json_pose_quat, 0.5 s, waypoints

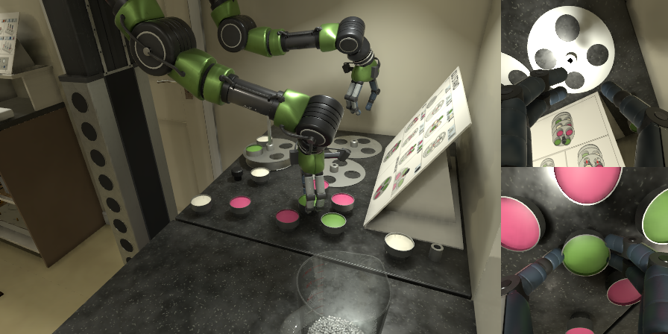R 585 -119 896, 0 0 -100, 50 -87 0, 45, tips 0 -31 145, 12 30 147, -12 32 147. L 631 295 987, 0 0 -100, 58 81 0, 37, tips 0 27 145, 12 -27 146, -12 -27 146. Base. Camera 771 -762 1353, -41 78 -48, 90 43 -7
{"right": {"position": [0.585, -0.119, 0.896], "rotation": [0.001, 0.967, 0.256, 0.002], "gripper": 0.045, "thumb": [0.000, -0.031, 0.145], "index": [0.012, 0.030, 0.147], "middle": [-0.012, 0.032, 0.147]}, "left": {"position": [0.631, 0.295, 0.987], "rotation": [0.001, -0.304, -0.953, 0.000], "gripper": 0.037, "thumb": [0.000, 0.027, 0.145], "index": [0.012, -0.027, 0.146], "middle": [-0.012, -0.027, 0.146]}, "base": [0.000, 0.000, 0.000]}

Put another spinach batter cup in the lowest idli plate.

{"right": {"position": [0.583, -0.118, 0.934], "gripper": 0.030, "thumb": [0.000, -0.018, 0.142], "index": [0.012, 0.020, 0.145], "middle": [-0.012, 0.020, 0.145]}, "left": {"position": [0.631, 0.295, 0.988], "thumb": [0.000, 0.028, 0.146], "index": [0.012, -0.026, 0.146], "middle": [-0.012, -0.026, 0.146]}}
